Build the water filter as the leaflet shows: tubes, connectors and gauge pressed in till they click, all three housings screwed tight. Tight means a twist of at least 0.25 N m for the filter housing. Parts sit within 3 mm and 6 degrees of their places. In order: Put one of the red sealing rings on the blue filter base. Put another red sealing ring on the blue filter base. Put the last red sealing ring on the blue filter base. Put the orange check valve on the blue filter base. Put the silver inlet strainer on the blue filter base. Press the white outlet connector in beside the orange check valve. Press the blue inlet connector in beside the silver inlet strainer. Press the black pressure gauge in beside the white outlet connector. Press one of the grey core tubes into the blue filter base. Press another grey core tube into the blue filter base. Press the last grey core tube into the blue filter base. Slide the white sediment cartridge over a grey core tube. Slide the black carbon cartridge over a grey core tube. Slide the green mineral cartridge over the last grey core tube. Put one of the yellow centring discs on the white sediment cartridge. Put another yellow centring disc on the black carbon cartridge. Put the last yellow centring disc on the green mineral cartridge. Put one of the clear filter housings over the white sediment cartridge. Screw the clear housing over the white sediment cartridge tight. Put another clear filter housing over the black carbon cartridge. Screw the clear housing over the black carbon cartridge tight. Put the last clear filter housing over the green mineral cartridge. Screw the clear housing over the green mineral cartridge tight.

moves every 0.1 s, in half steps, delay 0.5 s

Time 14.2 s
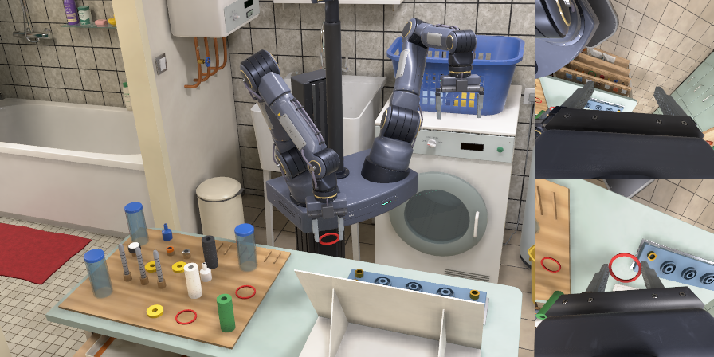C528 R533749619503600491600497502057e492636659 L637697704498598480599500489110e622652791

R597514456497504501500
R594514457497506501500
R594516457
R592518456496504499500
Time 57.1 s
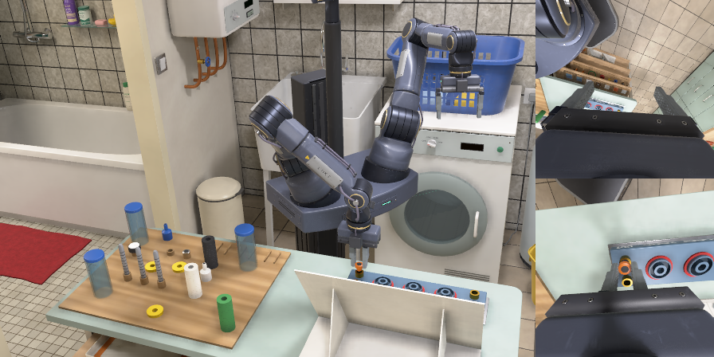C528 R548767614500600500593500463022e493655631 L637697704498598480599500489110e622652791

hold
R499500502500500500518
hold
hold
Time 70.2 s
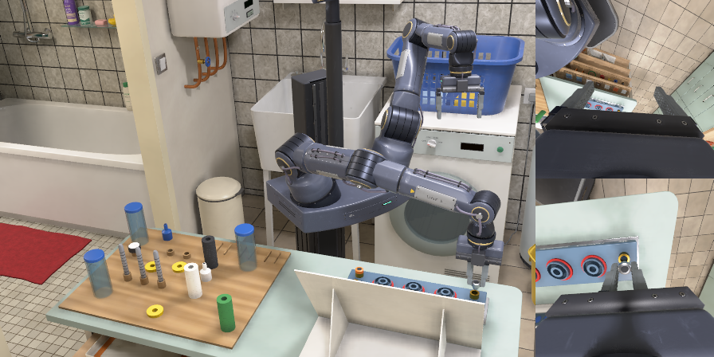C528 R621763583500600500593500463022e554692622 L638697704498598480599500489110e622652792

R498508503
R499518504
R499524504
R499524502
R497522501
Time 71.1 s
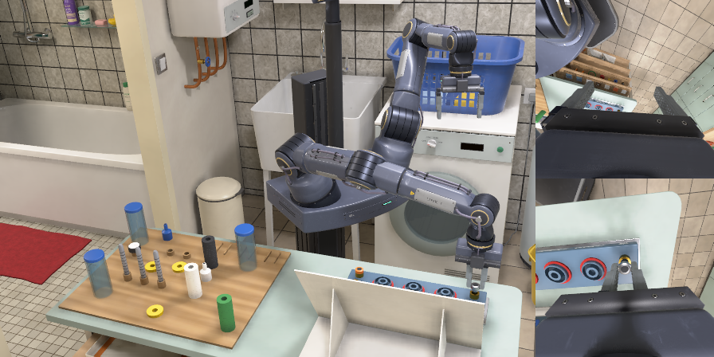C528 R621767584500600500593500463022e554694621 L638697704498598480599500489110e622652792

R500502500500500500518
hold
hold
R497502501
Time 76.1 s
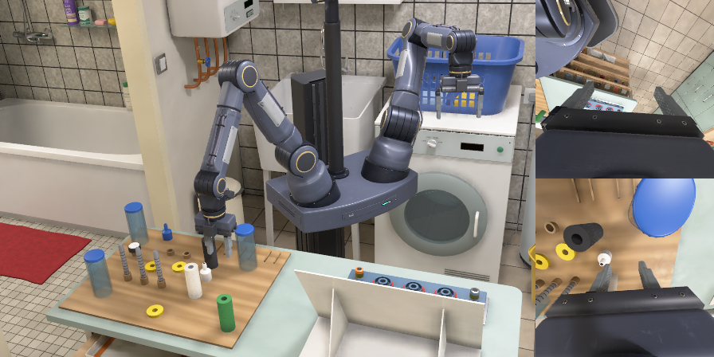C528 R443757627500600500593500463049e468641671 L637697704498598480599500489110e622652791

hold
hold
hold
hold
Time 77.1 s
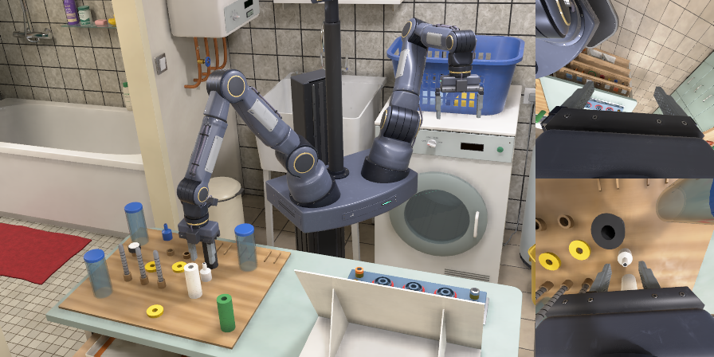C528 R435764628500600500593500463049e463645669 L637697704498598480599500489110e622652791

R499530502
R500548500
R500558500
R500548500
R499528502
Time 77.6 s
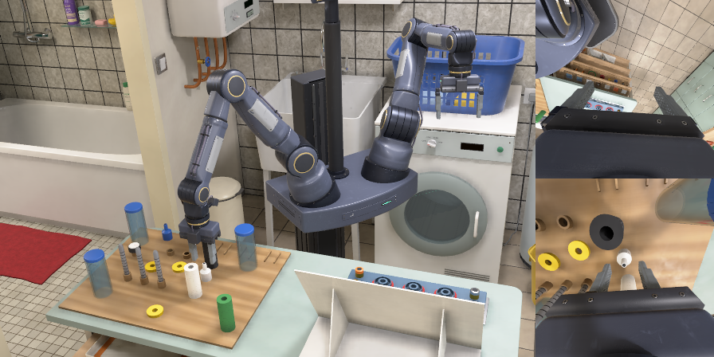C528 R436764628500600500593500463049e462645669 L637697704498598480599500489110e622652791

R502512501
hold
hold
hold
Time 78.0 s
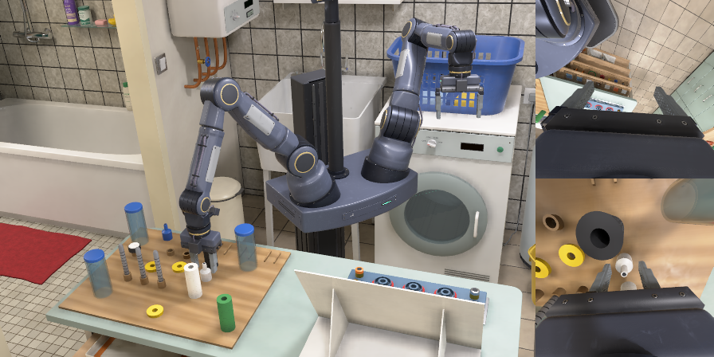C528 R436775628500600500593500463049e456652665 L637697704498598480599500489110e622652791

R500500500500500500474
hold
hold
hold
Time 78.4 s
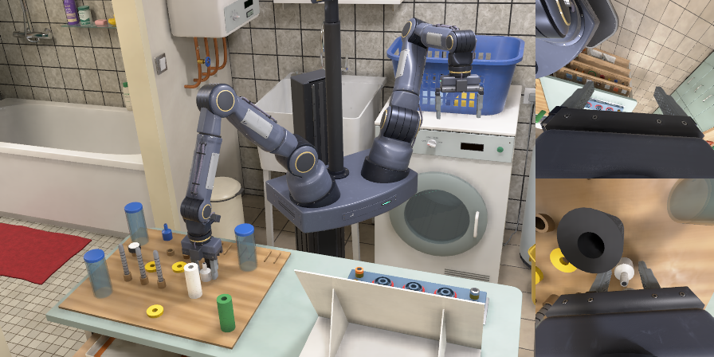C528 R436778628500600500593500463049e455653664 L637697704498598480599500489110e622652791

hold
hold
R502490501
R502476501
R519464493
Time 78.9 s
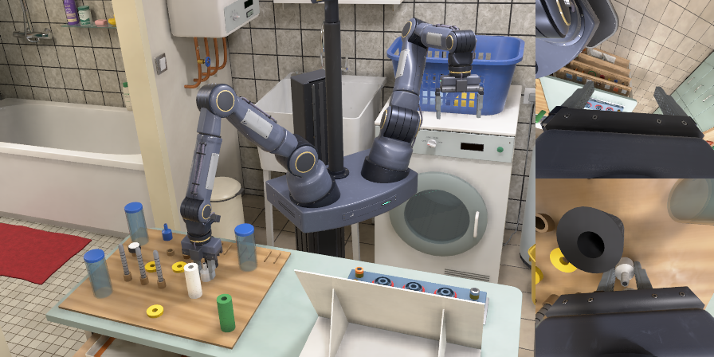C528 R436778628500600500593500463031e455653664 L637697704498598480599500489110e622652791

R551456481
R579462468
R594476460e530484491
R601486457
R600486458
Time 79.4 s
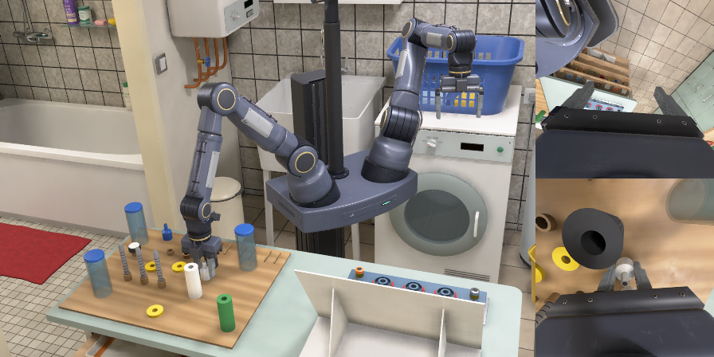C528 R436776628500600500593500463031e457651665 L637697704498598480599500489110e622652791

R601486464
R605488469
R607490473
R610490480
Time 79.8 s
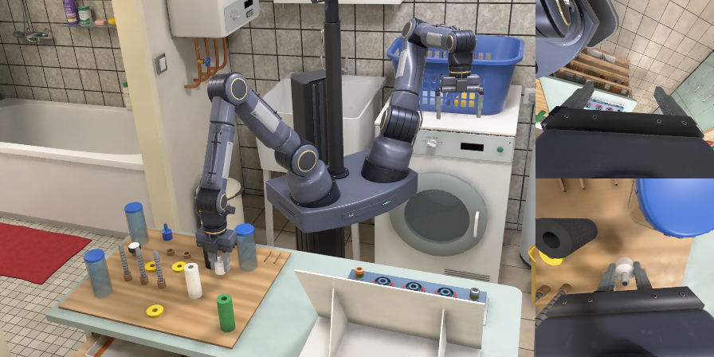C528 R451769622500600500593500463031e465646664 L637697704498598480599500489110e622652791

R608490486
R607488495
R607486499e518502476
R606486503e519504472
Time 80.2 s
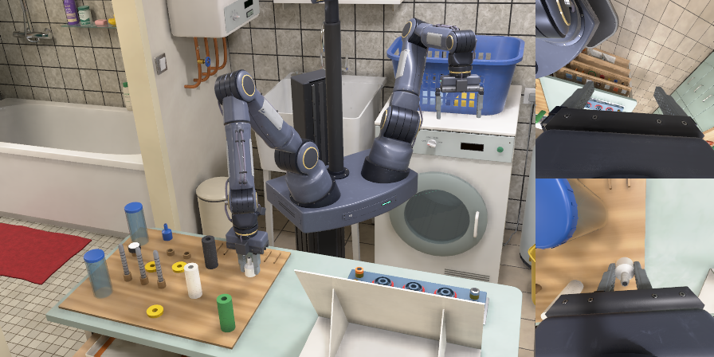C528 R473766614500600500593500463031e470644660 L637697704498598480599500489110e622652791

R606488506e526506469
R607490509e531508465
R604490510
R607488509
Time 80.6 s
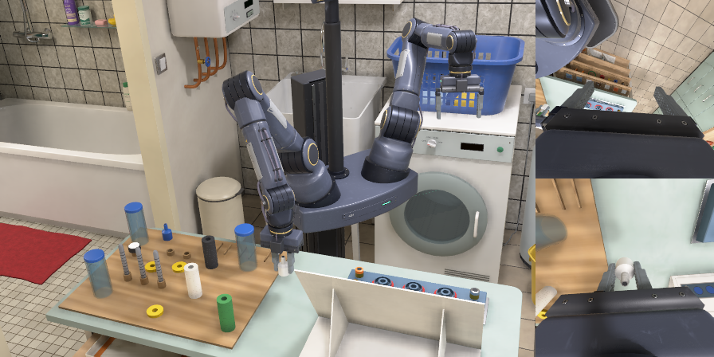C528 R498764610500600500593500463031e475644654 L637697704498598480599500489110e622652791

R607494509
R598506508
R570518506
R534524506
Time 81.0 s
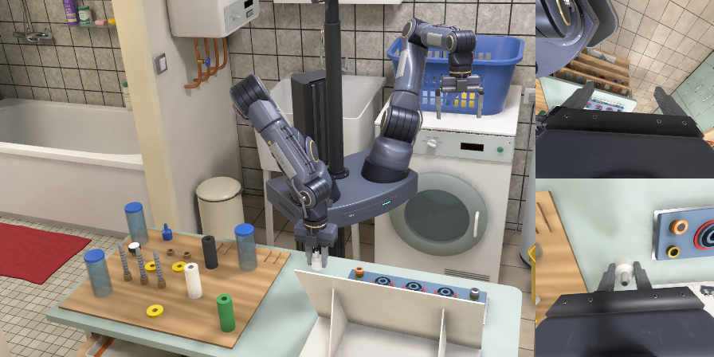C528 R521761611500600500593500463031e481646647 L637697704498598480599500489110e622652791

R511520505
R499512502
R497506501
hold
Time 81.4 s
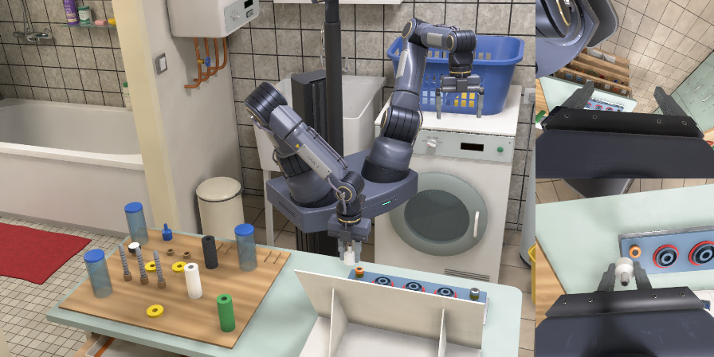C528 R544760613499600500593501463031e492649637 L637697704498598480599500489110e622652791

hold
hold
hold
hold
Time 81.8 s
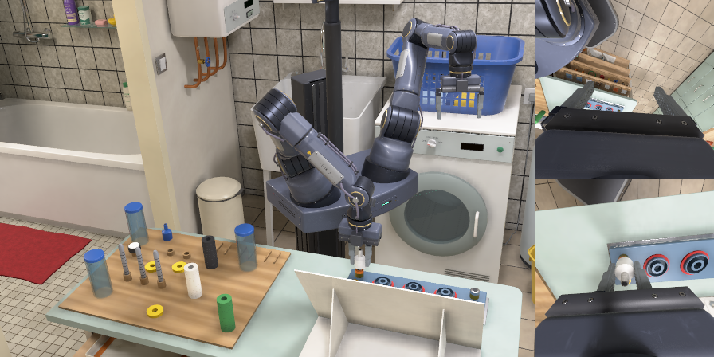C528 R549765614500600500593500463031e496651633 L637697704498598480599500489110e622652791

R496498502
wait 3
R499508502e498508492
R499518502e502512487
R498518503e503510488
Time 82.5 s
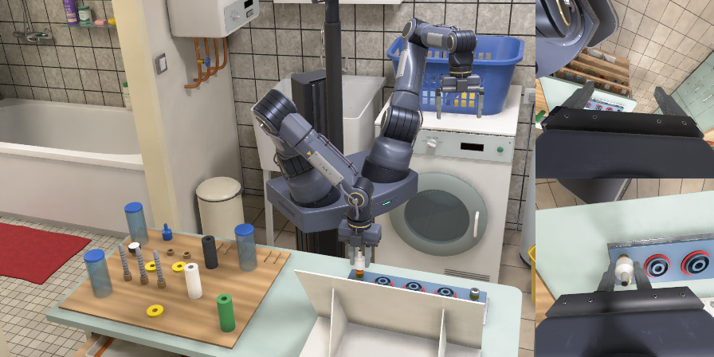C528 R548765614500600500593500463031e496651633 L637697704498598480599500489110e622652791

R498510503
R499504502
hold
hold
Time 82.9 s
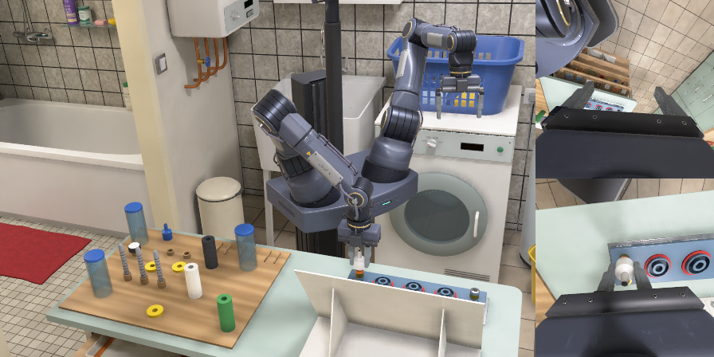C528 R548766614500600500593500463031e496652633 L637697704498598480599500489110e622652791

R499498502
hold
R499500502
R500502500
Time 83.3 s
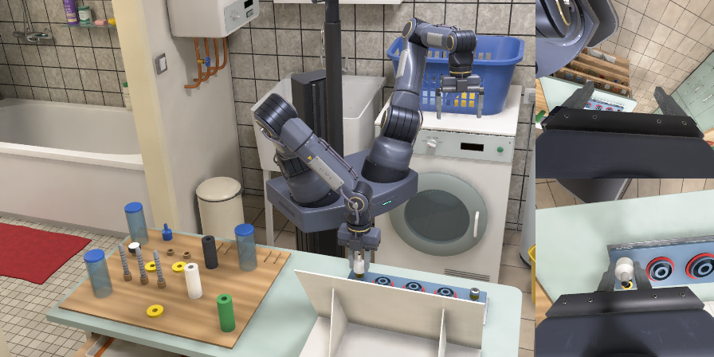C528 R548769614500600500593500463031e497654631 L637697704498598480599500489110e622652791

R500508500
R499512502
R499512502
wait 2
R496506502
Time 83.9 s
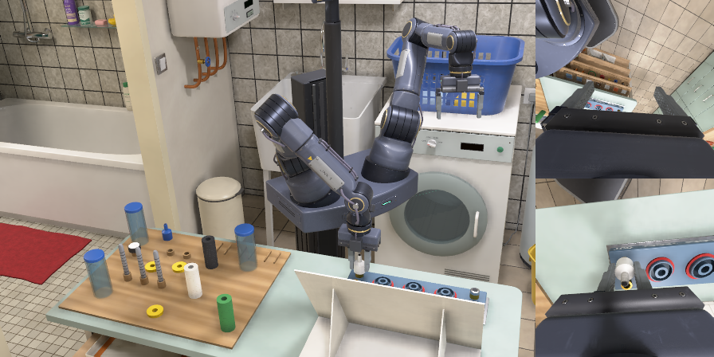C528 R549769614500600500593500463031e497654630 L637697704498598480599500489110e622652791

R494502501
hold
R496502499
hold
hold
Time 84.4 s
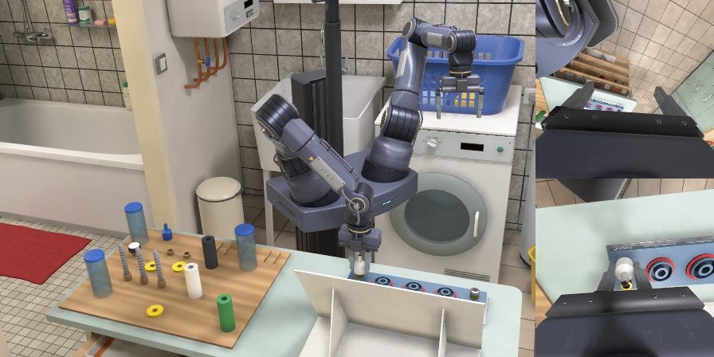C528 R549769614499600500593500463031e497654630 L637697704498598480599500489110e622652791

R497504501
R496506502
R497506501
hold
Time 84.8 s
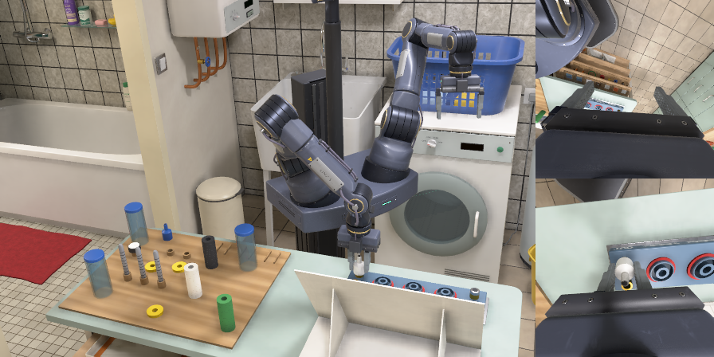C528 R548770614500600500593500463031e497654630 L637697704498598480599500489110e622652791

hold
R496510502
R496518502
R496520502
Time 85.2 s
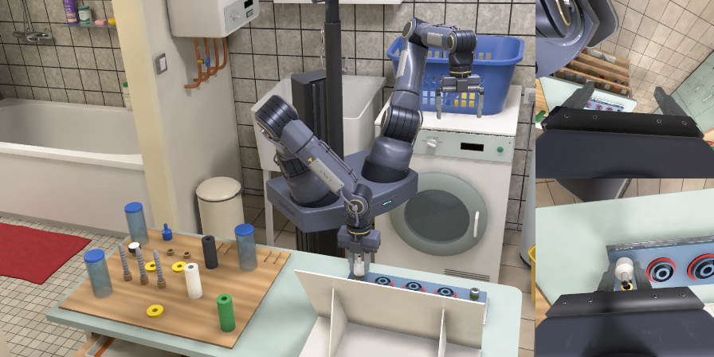C528 R548770614500600500593500463031e497654630 L638697704498598480599500489110e622652791

R496522502
hold
R498516503
hold
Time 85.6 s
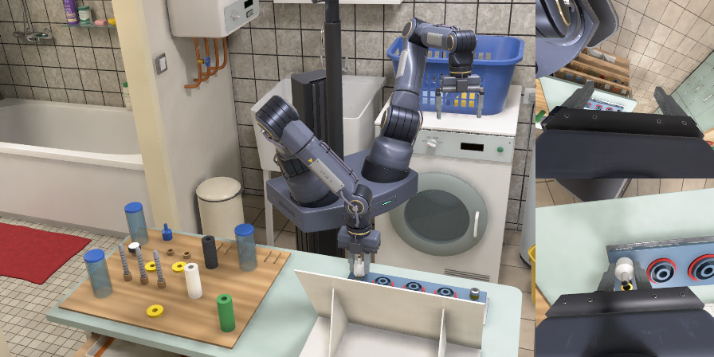C528 R548772614500600500593500463031e498655629 L638697704498598480599500489110e622652791

hold
R498508503
R498502503
R499496502
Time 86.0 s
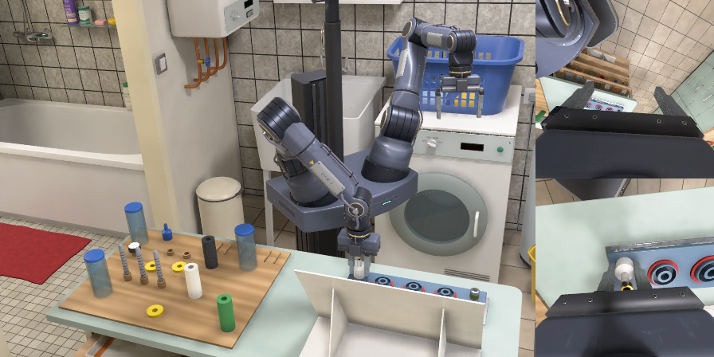C528 R548773614500600500593500463031e498656628 L637697705498598480599500489110e622652791

R499492502
hold
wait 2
R499492502500500500517
hold
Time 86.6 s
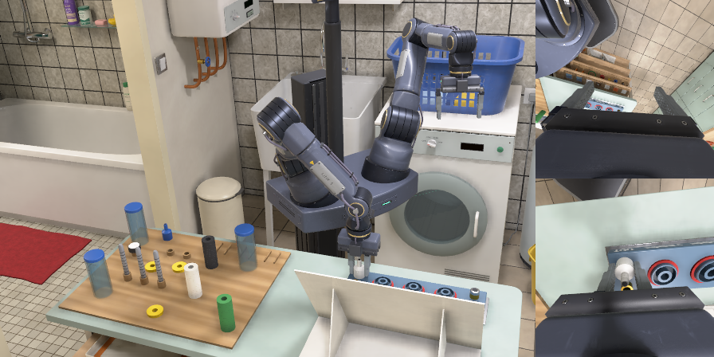C528 R548773614500600500593500463031e498656629 L638697704498598480599500489110e622652791

hold
hold
hold
hold
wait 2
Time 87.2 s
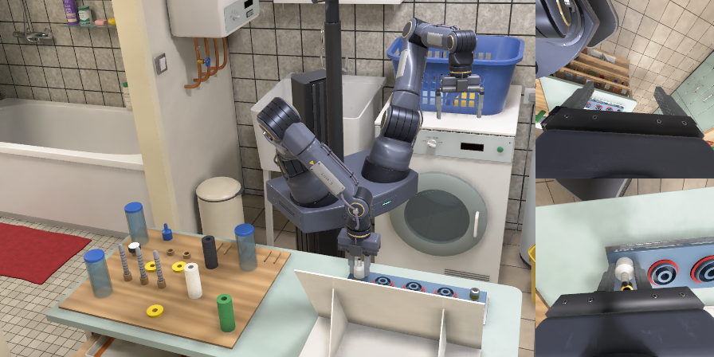C528 R548773614500600500593500463031e498655629 L637697704498598480599500489110e622652791

R499484504
R499466504
R501438503
R496414502e469462549
R487400506500502500500e461456565
